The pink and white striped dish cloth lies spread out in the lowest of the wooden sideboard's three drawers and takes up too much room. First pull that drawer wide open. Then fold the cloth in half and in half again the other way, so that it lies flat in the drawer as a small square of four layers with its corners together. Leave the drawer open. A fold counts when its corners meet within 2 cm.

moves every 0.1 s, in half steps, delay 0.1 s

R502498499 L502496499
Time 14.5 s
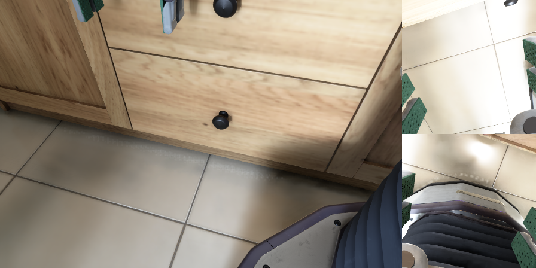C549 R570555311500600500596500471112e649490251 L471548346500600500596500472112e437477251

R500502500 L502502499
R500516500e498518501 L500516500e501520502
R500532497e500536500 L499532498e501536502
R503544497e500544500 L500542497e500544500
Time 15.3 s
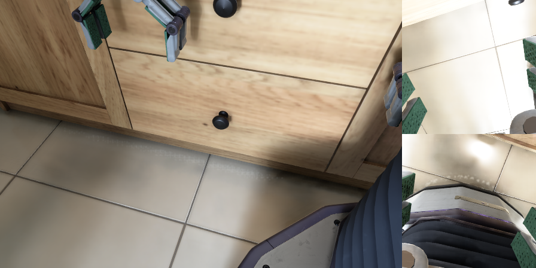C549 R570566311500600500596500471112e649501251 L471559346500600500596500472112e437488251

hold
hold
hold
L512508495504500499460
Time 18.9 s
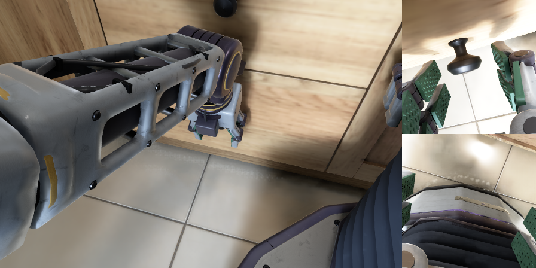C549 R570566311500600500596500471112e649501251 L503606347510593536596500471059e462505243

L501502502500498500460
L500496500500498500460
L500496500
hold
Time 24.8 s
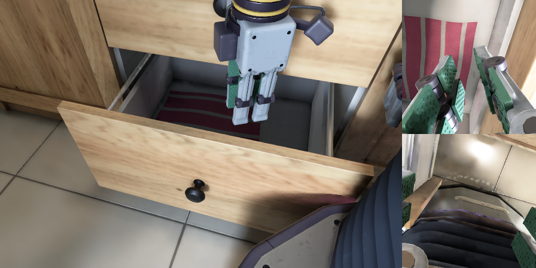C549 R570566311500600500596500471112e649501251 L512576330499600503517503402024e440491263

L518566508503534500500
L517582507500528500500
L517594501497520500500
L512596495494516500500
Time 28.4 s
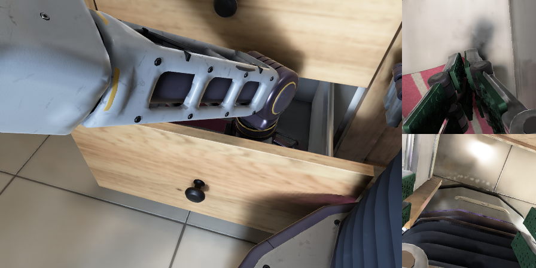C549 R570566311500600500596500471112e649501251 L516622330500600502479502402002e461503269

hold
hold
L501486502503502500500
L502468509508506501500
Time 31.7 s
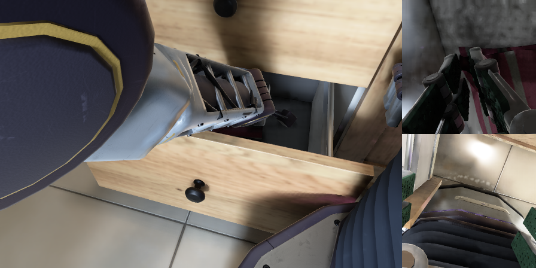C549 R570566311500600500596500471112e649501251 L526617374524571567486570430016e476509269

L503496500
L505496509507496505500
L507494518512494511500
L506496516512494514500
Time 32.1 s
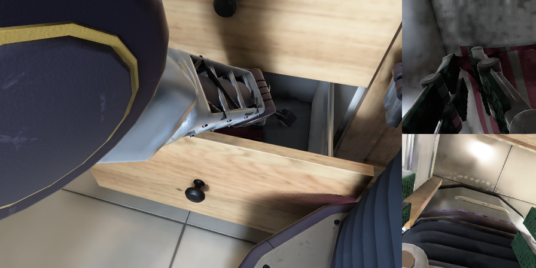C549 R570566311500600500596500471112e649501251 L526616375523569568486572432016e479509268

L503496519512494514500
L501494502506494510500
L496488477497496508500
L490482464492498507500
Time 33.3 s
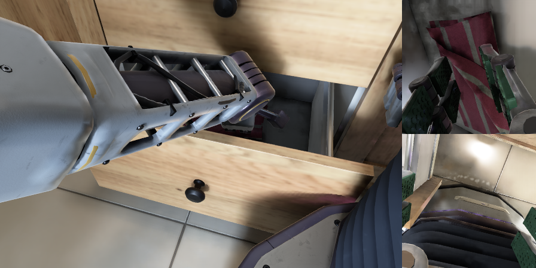C549 R570566311500600500596500471112e649501251 L513610359512582556491557418035e460504258

L465492490483476478500
L468496493483476478500
L471500494483476480500
L469500492480476480500
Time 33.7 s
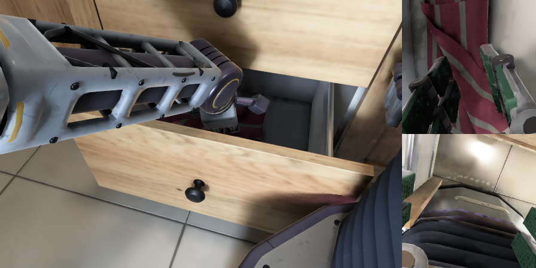C549 R570566311500600500596500471112e649501251 L505609357517586548516546413035e453500258

L469498495480476480500
L468500496481476482500
L470500496480476483500e488490513
L470498496478476484500
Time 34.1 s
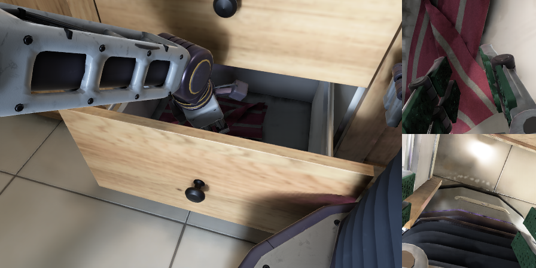C549 R570566311500600500596500471112e649501251 L498610355522589539538529412035e448497262

L472498495478478484500
L476498497482484489500
L485498497486488493500
L492498499492494497500
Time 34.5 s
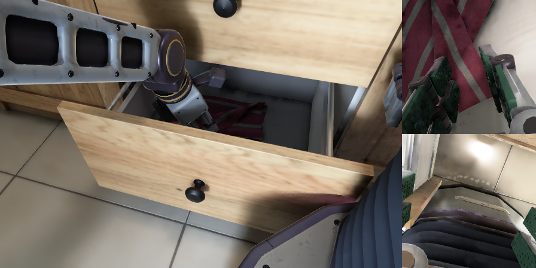C549 R570566311500600500596500471112e649501251 L492610354526592529554511417035e446495264

hold
hold
hold
L502502496497494503500
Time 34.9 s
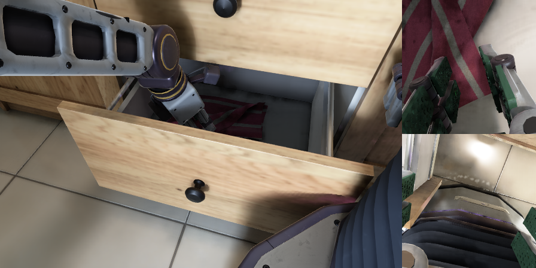C549 R570566311500600500596500471112e649501251 L491610354527593526557507418035e446495265

L502508493494488505500
L505514490491484508500
L506518489488480510500
L505518488485478513500
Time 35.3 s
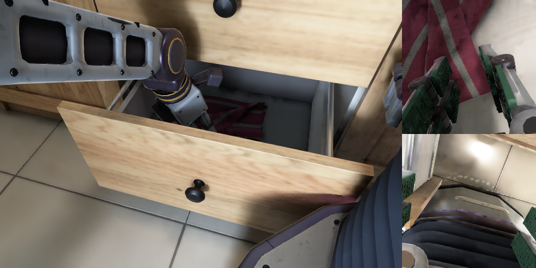C549 R570566311500600500596500471112e649501251 L492613353522595524562505422035e448497265

L505516488484478512500
L505510490485482510500
L503508492488488508500
L502512496
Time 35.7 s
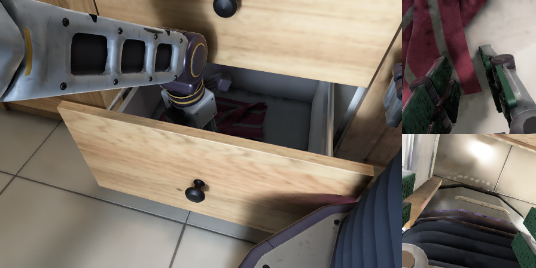C549 R570566311500600500596500471112e649501251 L492617351511598515574502432035e455500267

L502516499498498501500
L500514497
L502508499
hold
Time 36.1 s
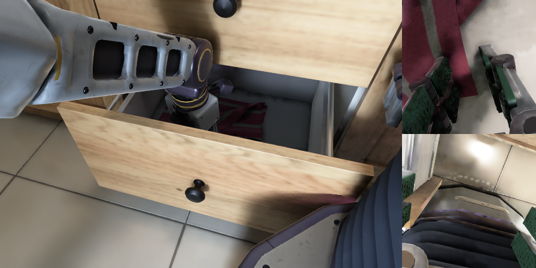C549 R570566311500600500596500471112e649501251 L493620351509599513575502434035e458502268

hold
L502502499500500500465
hold
hold
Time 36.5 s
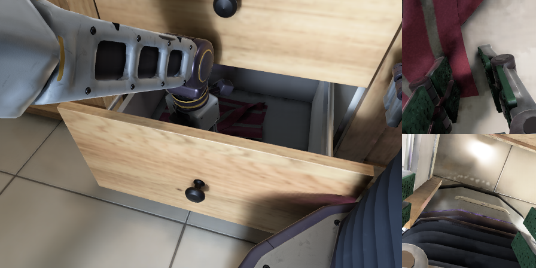C549 R570566311500600500596500471112e649501251 L493620351508599513575502434032e458502269

hold
L500500497
hold
L499496498502504499500
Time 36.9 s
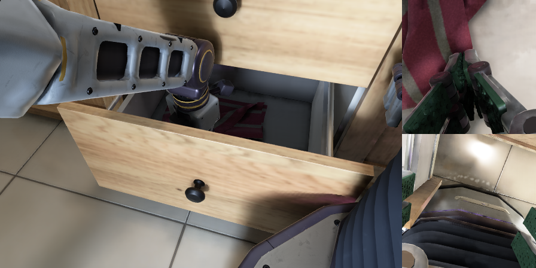C549 R570566311500600500596500471112e649501251 L493621351508599513575502434001e458502269

L498490501506508500500
L498478507513512502500
L496466511518518506500
L496460511523524509500
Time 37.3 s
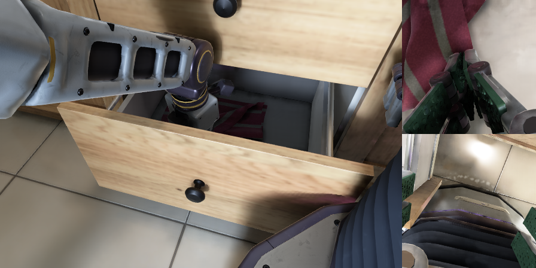C549 R570566311500600500596500471112e649501251 L492619351508598517572506431001e456501267

L495458512525526510500
L495464515523526512500
L494476518523526512500
L493484519523526514500
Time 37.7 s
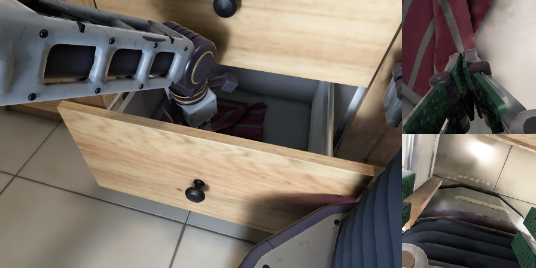C549 R570566311500600500596500471112e649501251 L491611354506595532557523421001e449497263

L493486519522526516500
L494486521522526516500
L493486519521526519500
L491486521521526519500
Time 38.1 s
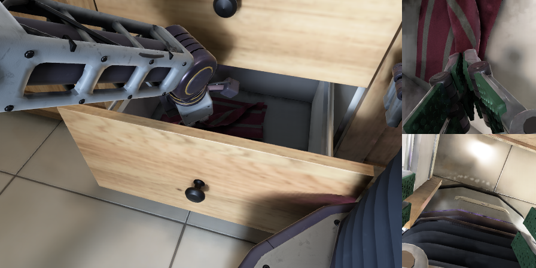C549 R570566311500600500596500471112e649501251 L490608359504589546537542417001e448497262

L493486522520524520500
L491486521521524521500
L493486519521522521500
L494486518517518517500
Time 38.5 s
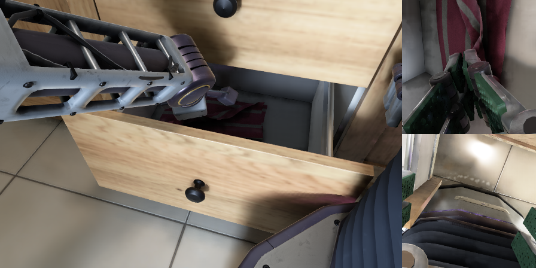C549 R570566311500600500596500471112e649501251 L488606364501581559514558420001e448497260

L495488515513512512500
L495492510509508508500
L498494504
hold
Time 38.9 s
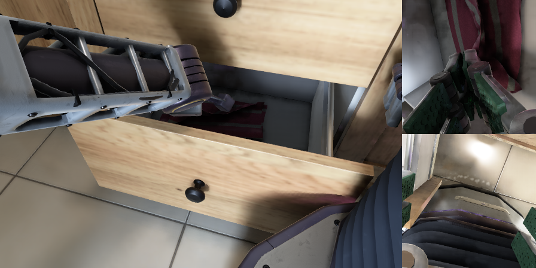C549 R570566311500600500596500471112e649501251 L487604367500575567500567425001e450499258

L500496500501500502500
hold
hold
hold
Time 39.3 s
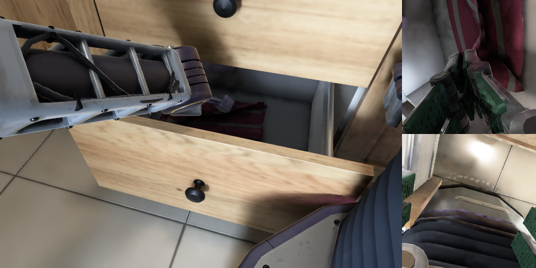C549 R570566311500600500596500471112e649501251 L487604367499574567499567426001e450499258

L498498504501504504500
L496502511499508508500
L494508521500510513500
L491512526502512517500
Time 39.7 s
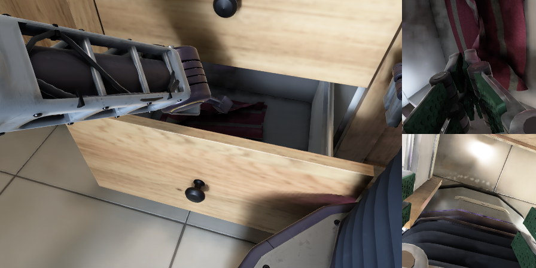C549 R570566311500600500596500471112e649501251 L486605369499574567493567426001e451499259

L487518537504512517500
L482524550507506515500
L484530551508500512500
L484532546508496512500
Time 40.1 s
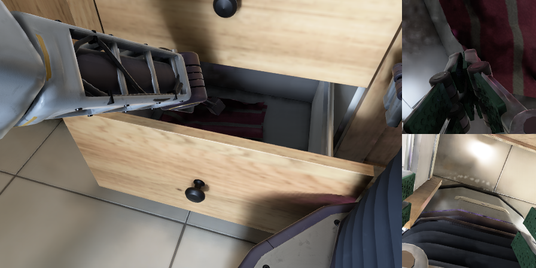C549 R570566311500600500596500471112e649501251 L483610378494571570481568430001e457502266

L489526536506498510500
L494518524504502510515
L496506511501502507514
hold
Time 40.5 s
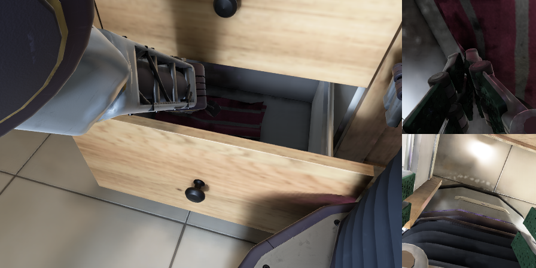C549 R570566311500600500596500471112e649501251 L481616386489568573476569432009e470506273

hold
L500496500
L501494510507500499500
L503494519511502498500e528506510
L506496519513502497500e526502517
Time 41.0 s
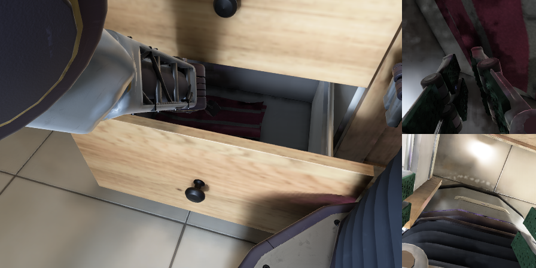C549 R570566311500600500596500471112e649501251 L481616387489566574476571433016e472506274

L506494519511502498500
L508488506507498496500
L503474492505492493500e498508467
L502468477500490494500
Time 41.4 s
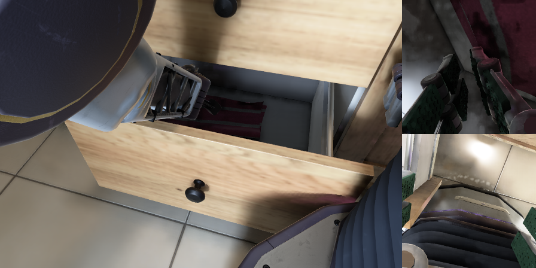C549 R570566311500600500596500471112e649501251 L482615390491561579477576439015e476507276

L504476468496492498500
L508486464490496501500
L510492462487500500500
L511492464489500499500
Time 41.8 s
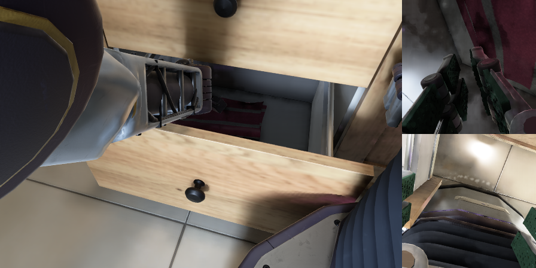C549 R570566311500600500596500471112e649501251 L483611384488564576483574435015e471508266

L512492458487496498519
L518490442483488493500
L523490432481480487500
L526492441484476482500
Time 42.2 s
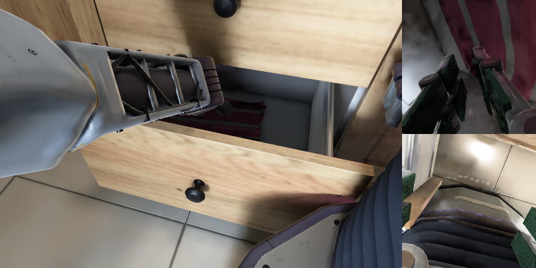C549 R570566311500600500596500471112e649501251 L486610374487572569487567427025e463505261

L526492459491472481500
L525496473497470479500
L524496482503472479500
L524498485503472479500
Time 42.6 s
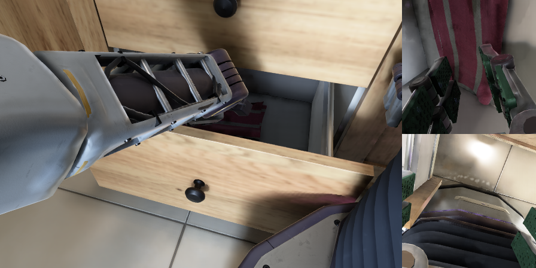C549 R570566311500600500596500471112e649501251 L492609364486579560512562422034e464506255

L525498486503472479500
L524496488503472479500
L524496488503472479500
L525498489504472478500
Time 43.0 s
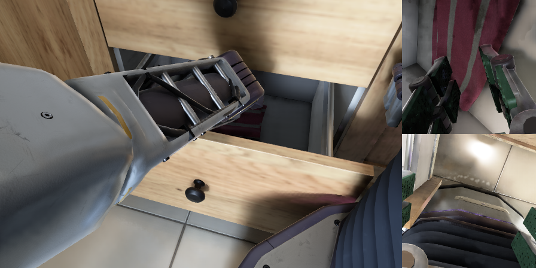C549 R570566311500600500596500471112e649501251 L497609361486580559538559429034e470508249

L525498489503474476500
L523498493503476473500
L521498497503478473500
L522500494502478472500
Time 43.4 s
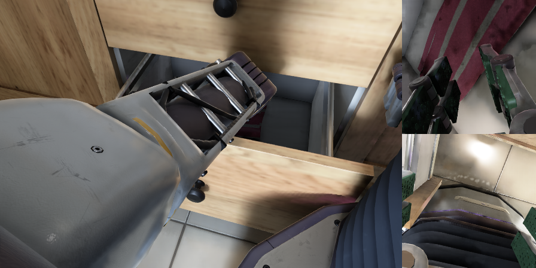C549 R570566311500600500596500471112e649501251 L502609359490581558562551440034e476510245

L520500496502478472500
L521500497502480472500
L520500499499480472500
L521498497499480472500
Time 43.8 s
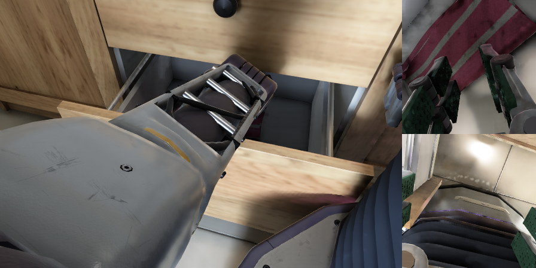C549 R570566311500600500596500471112e649501251 L507610359498582558580536452034e479511243

L523498499498478473500
L525500502498478473500
L532502509502480472500
L544506523508482472500
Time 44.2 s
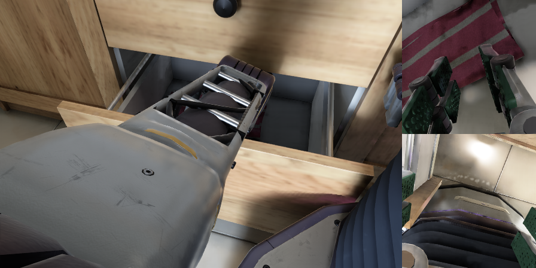C549 R570566311500600500596500471112e649501251 L512610359506582557592517465035e482511243

L554506538513484475500
L564502553521490482500
L563500554523496490500
L552498542520502499500
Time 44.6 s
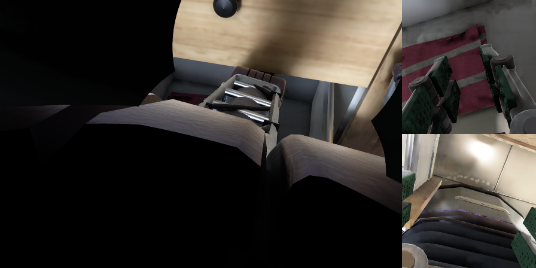C549 R570566311500600500596500471112e649501251 L523612367514574565597502477034e492513248

L539496527514504501500
L520496511507502502500
hold
L500496500
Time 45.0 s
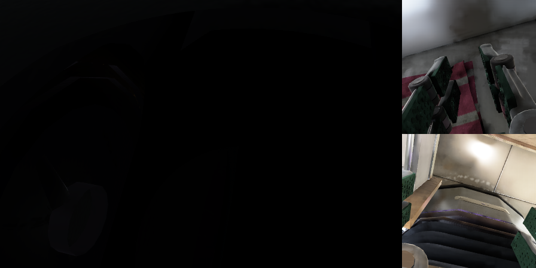C549 R570566311500600500596500471112e649501251 L531612373516567573597503476034e502513253

hold
L500496503500502500500
L502498506497506497500
L504500505496512493500
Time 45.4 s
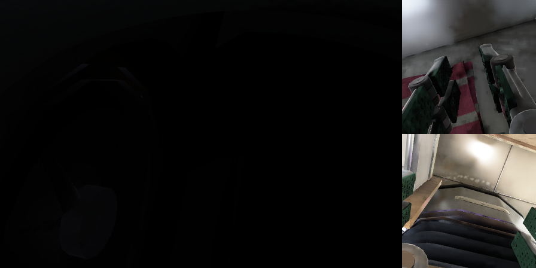C549 R570566311500600500596500471112e649501251 L532612374516567573597504475034e502513253

L504502505495516491500
L504504505495520491500
L505504506498522491500
L504506505501520492500
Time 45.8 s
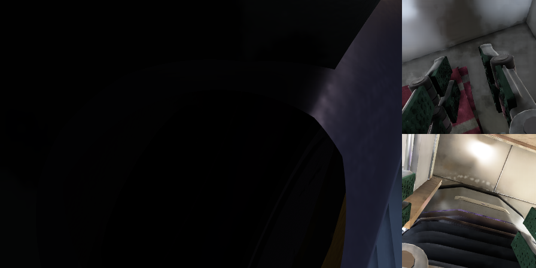C549 R570566311500600500596500471112e649501251 L533613375527568568594498465034e487512261

L503504503502520493500
L501502504503520495500
L502502506506520495500
L506504510509522495500
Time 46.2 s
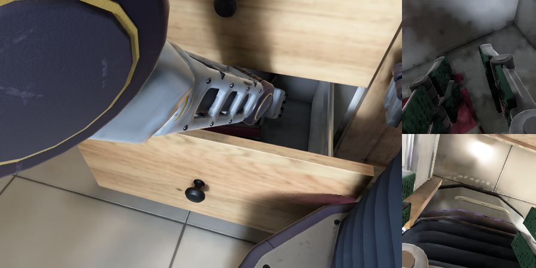C549 R570566311500600500596500471112e649501251 L533615376540565564587494452034e476507275

L506504513512522495500
L505500512509520495500
L505500506506514498500
L503502503504508499500
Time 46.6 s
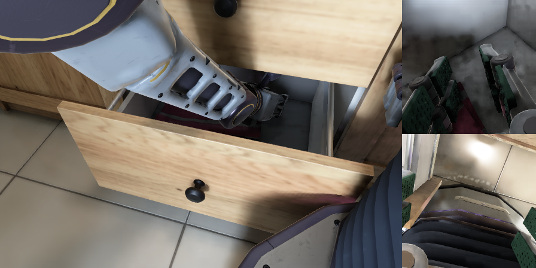C549 R570566311500600500596500471112e649501251 L534617378552559562579495439034e477503287

L504504499
L500502500
L500500497498498501500
L500494494497492503500
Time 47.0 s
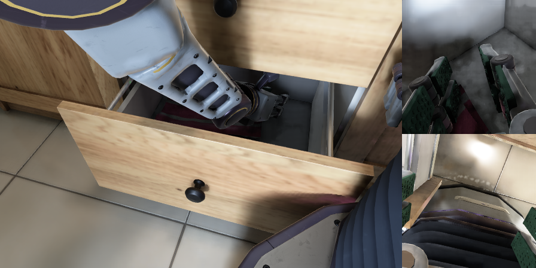C549 R570566311500600500596500471112e649501251 L534617379554557561577496436034e480502290

L498486491494488502500
L495482491493484504500
L493480492494480505500
L495486488492478507500
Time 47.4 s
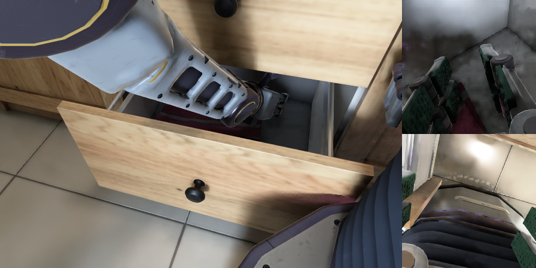C549 R570566311500600500596500471112e649501251 L534615378548561563582495442034e475504284

L491492487492478507500
L487496485492478507500
L486496483491476508500e547524433
L486496483492476509500
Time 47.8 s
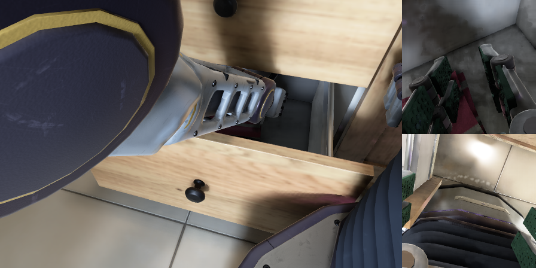C549 R570566311500600500596500471112e649501251 L533614375535567566590496456034e479510268

L487496485495478510500
L490498485497484508500
L496498493498490504500
L500498497
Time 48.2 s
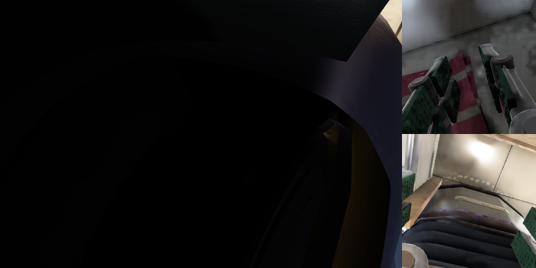C549 R570566311500600500596500471112e649501251 L530613372521572566595500470034e489513257

hold
hold
hold
hold
hold
